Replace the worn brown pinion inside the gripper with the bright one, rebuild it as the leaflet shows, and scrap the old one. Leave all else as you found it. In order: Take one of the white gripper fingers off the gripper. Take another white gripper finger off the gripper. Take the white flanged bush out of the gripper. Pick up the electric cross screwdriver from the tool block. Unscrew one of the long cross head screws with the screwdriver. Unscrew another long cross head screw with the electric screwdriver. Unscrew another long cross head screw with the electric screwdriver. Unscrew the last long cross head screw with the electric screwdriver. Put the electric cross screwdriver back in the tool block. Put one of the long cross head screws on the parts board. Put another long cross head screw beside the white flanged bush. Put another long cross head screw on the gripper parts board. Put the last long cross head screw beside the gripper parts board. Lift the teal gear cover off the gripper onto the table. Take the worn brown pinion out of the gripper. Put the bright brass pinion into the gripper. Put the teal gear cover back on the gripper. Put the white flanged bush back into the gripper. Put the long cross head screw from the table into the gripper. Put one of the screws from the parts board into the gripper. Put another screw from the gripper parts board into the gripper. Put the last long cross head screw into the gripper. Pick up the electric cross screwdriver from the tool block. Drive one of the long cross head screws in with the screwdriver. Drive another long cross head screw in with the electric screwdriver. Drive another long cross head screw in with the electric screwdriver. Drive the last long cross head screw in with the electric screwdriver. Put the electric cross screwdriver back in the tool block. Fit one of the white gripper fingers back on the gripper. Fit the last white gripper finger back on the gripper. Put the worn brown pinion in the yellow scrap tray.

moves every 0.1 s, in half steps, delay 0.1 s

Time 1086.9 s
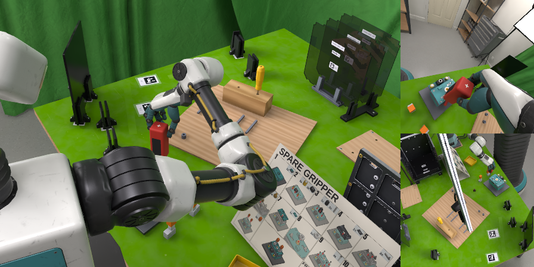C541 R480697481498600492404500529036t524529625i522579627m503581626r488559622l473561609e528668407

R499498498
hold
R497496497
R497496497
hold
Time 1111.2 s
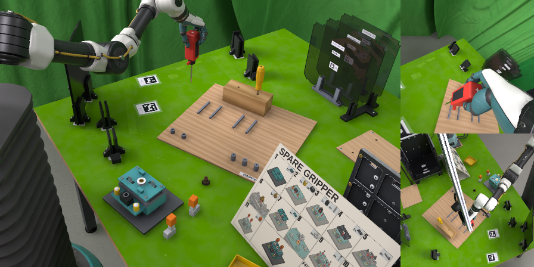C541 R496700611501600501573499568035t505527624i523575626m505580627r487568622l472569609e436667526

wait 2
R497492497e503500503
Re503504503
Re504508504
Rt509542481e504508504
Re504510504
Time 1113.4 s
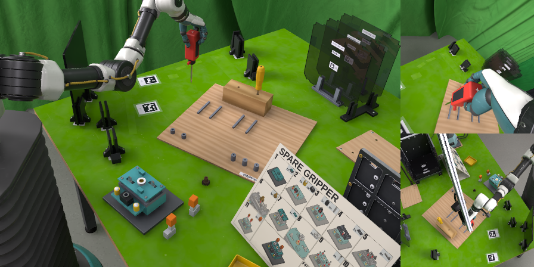C541 R496699611501600501573499568035t503528623i523574626m505580627r487569622l472569609e440687533

Re506520517
Re506520517
Re506520517
Re506520517
Rt512542482m500479495e506520517
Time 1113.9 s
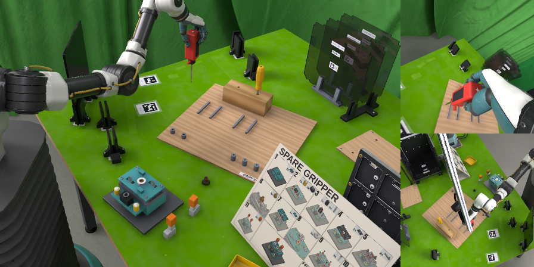C541 R496699611501600501573498568035t503528623i523574626m505580627r487569622l472569609e441694537

Re504518518
Re505518520
Re505518520
Re505518520
Re504518521
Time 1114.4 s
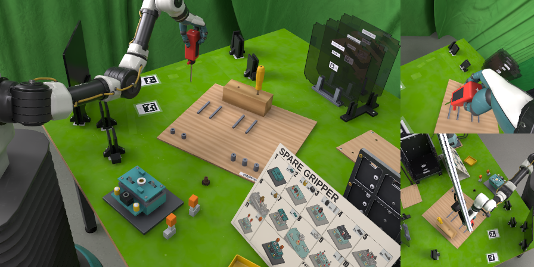C541 R496699611501600501573499568035t503528624i523574626m506580627r487569622l472569609e442699541

Re504518521
Re504516521
R497494497e504516521
Re503516523
Re503514523
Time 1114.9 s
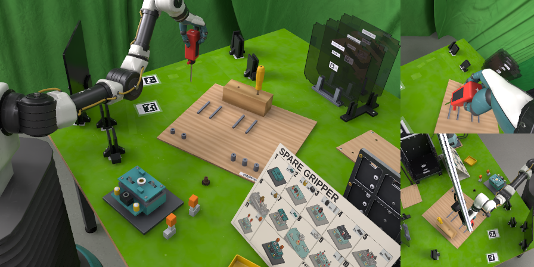C541 R496699611501600501573498568035t503528624i523574626m506580627r487569622l472569609e442704547

Re501512518
Re501508516
R497496497e501506513
Rt513542481i497477493r501498500e501508513
Re500506511
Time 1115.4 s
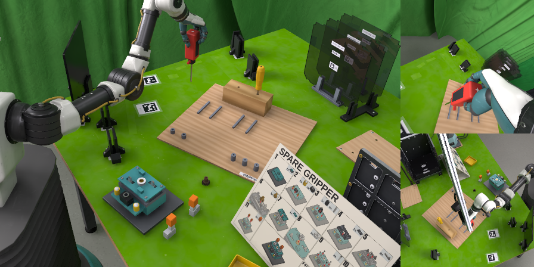C541 R496699610501600501573499568035t503528624i523574626m506580627r487569622l472569609e442708551

Re500504511
hold
Re500502506
R497496497
hold
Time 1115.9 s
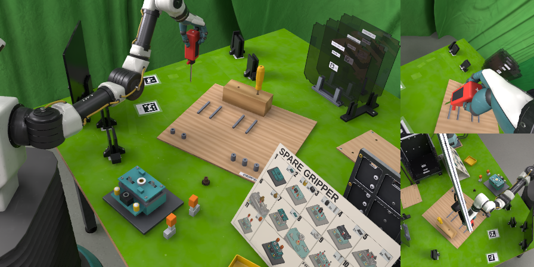C541 R496699611501600501573498568035t505528624i522575626m506580627r488569622l472569609e442709554

hold
hold
hold
E496497
E478482
E455461
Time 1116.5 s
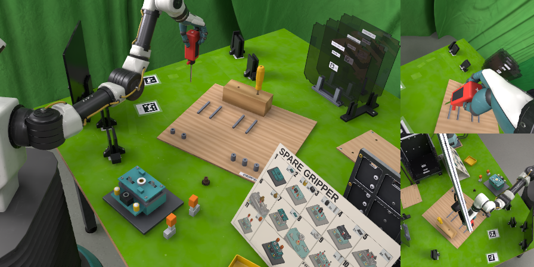C541 R496699611501600501573499568035t505528624i522575626m506580627r488569622l472569609e442709554

E439448
E445453
hold
hold
hold
